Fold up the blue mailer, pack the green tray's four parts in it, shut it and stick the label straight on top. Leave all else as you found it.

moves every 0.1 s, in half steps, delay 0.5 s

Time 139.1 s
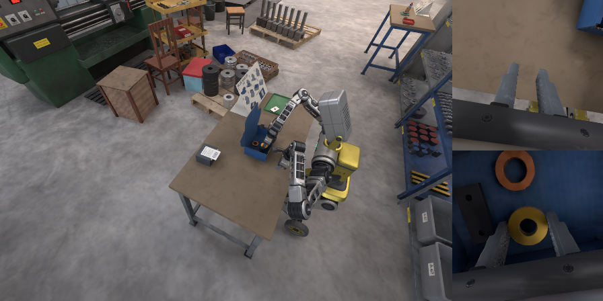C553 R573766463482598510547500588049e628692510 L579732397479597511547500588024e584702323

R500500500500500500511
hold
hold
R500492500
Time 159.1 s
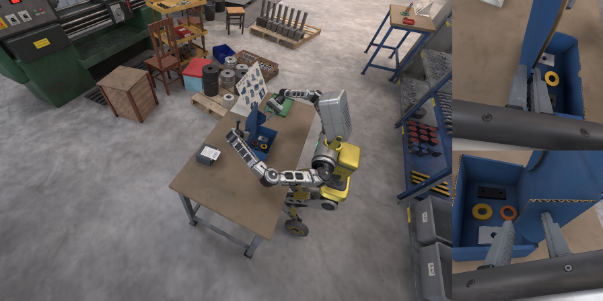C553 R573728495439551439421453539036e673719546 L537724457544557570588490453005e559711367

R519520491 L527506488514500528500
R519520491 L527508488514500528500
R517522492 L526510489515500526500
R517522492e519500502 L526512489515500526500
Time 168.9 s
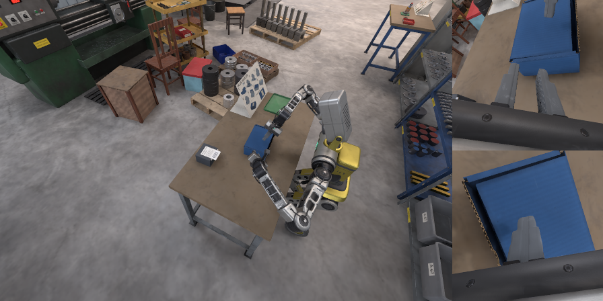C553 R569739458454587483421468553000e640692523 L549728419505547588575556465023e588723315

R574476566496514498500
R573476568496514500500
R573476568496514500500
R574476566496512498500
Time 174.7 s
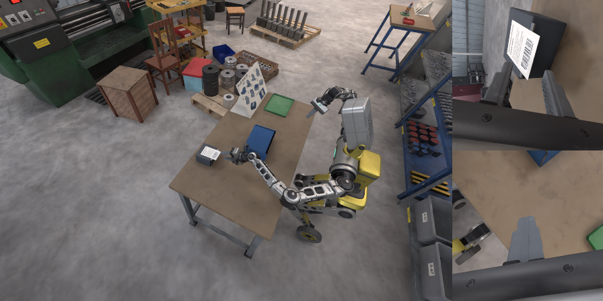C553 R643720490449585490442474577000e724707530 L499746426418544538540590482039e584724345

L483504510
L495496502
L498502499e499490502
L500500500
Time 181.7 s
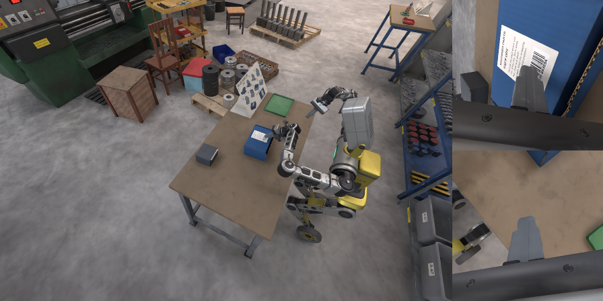C553 R643720490449585490442474577000e725706530 L574748470433567531560574471000e586717385

L495484502
L467482516
L443492528
L458506521
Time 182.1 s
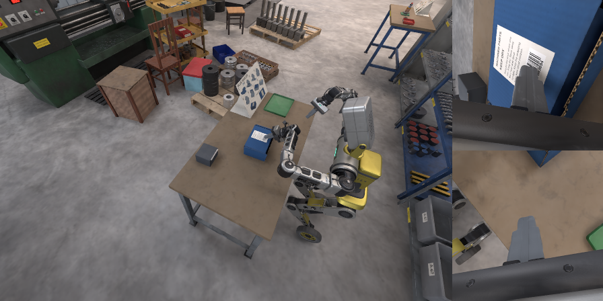C553 R643720490449585490442474577000e725706530 L574750470432566532560575472000e586718385

L486512507
L500516500
L501516498
L500512500
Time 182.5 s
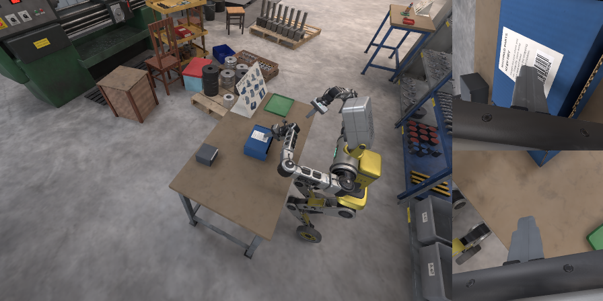C553 R643720490449585490442474577000e725706530 L571747471432567531560574471000e587717386

L500510500
L500498500
L495486502
L468484515
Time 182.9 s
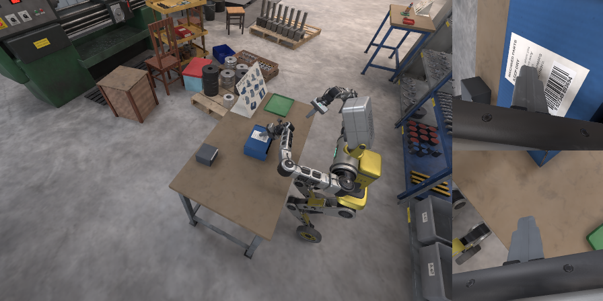C553 R643720490449585490442474577000e725706530 L565749474432567531560575472000e587718387

L445492527
L459504520
L486512507
L498516499
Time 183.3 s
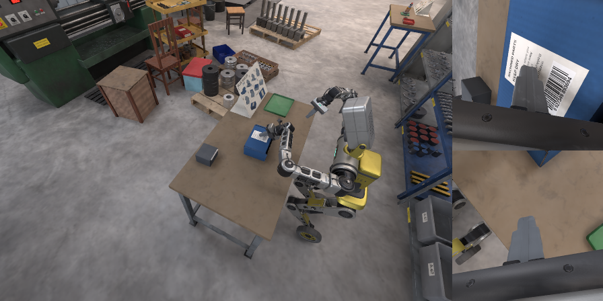C553 R643720490449585490442474577000e725706530 L565749474432566532560575472000e587718386

L501516498
L501512498
L500510500e501496503
L500498500
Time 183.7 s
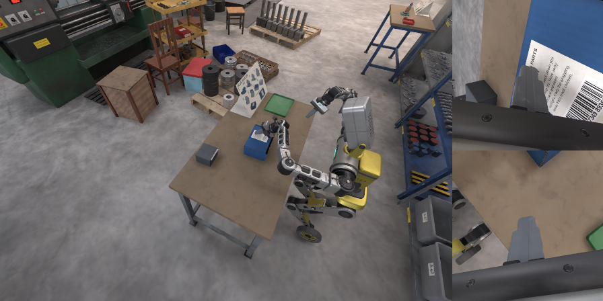C553 R643720490449585490442474577000e725706530 L557748478433567531561574471000e588718389

L501486498
L501484498
hold
hold
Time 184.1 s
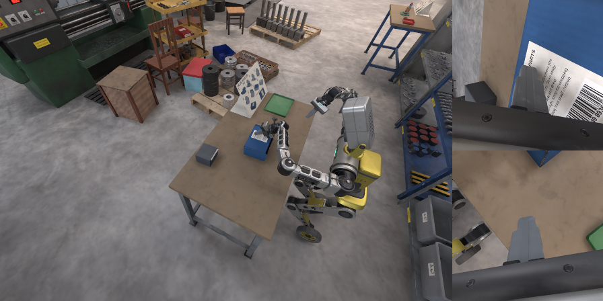C553 R643720490449585490442474577000e725706530 L557749478432566532560575472000e588719389

hold
R500500500500500500540 L518466484500498500540
R500500500500500500540 L536434466500498500540
R501500498500500500540 L544432443500500500540
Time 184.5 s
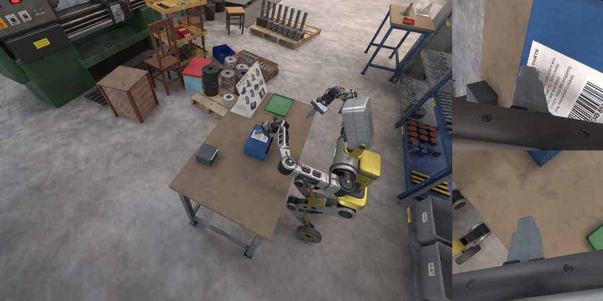C553 R643720490449585490442474577000e725706530 L557747478432567532560575472000e588717389

R500500500500500500540 L540450426500500500540
R500500500500500500540 L536456420500500500540
R500500500500500500529 L537458418498500499530e493472436
L537458418
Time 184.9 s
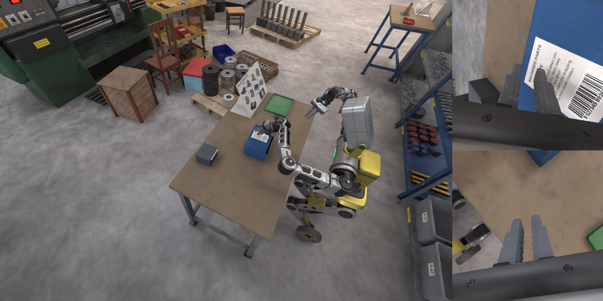C553 R643720490449585490442474577028e725706530 L559742475432567531561574472034e588716388

L538458416
L538460416
L536462422e510462435
L523478451e511464453
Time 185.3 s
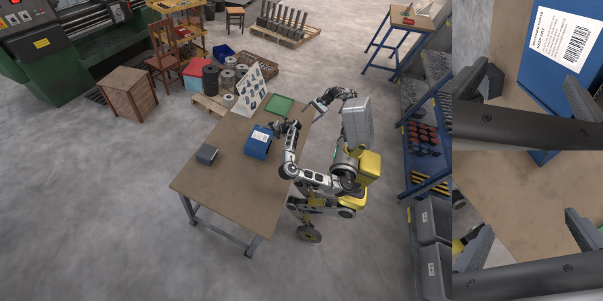C553 R643720490449585490442474577107e725706530 L568730460432566532560575472110e585710377

L508492482
hold
L500500500
hold
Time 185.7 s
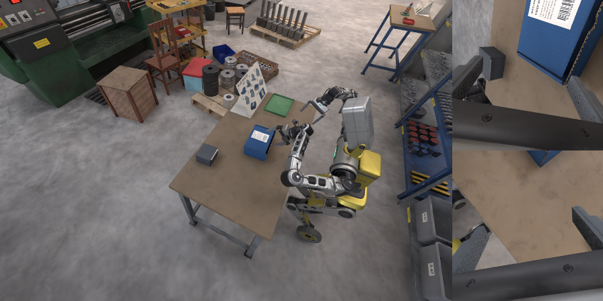C553 R643720490449585490442474577110e725706530 L577721442432567531560575472110e585705363

hold
hold
R498500499
hold
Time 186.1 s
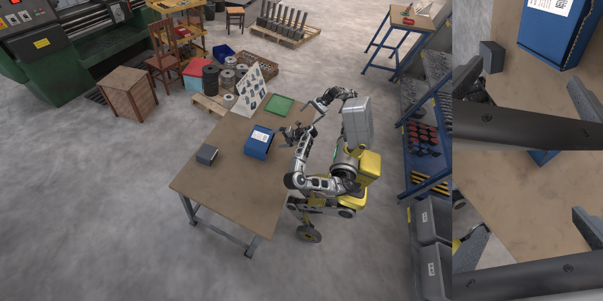C553 R643720490449585490442474577110e725706530 L579719437432567531561574472110e586700357

hold
hold
hold
hold
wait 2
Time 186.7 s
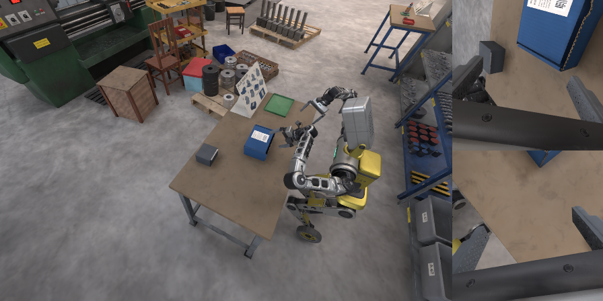C553 R642720490449585490442474577110e724706530 L579719437432567531561574472110e586700357

hold
hold
hold
hold
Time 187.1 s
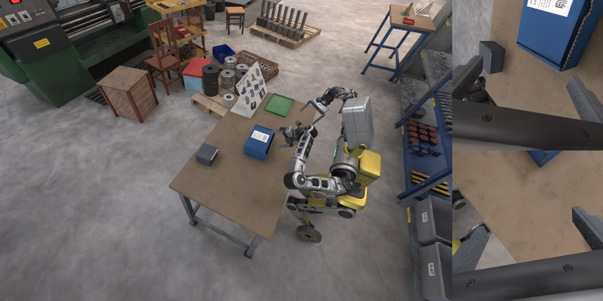C553 R642720490449585490442474577110e724706530 L579719437432567531561574472110e586700357

hold
hold
hold
hold
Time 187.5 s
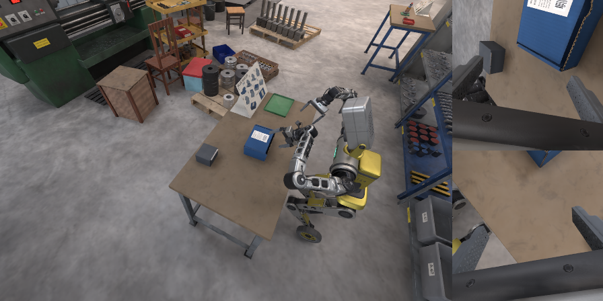C553 R642720490449585490442474577110e724706530 L579719437432567531561574472110e586700357

done
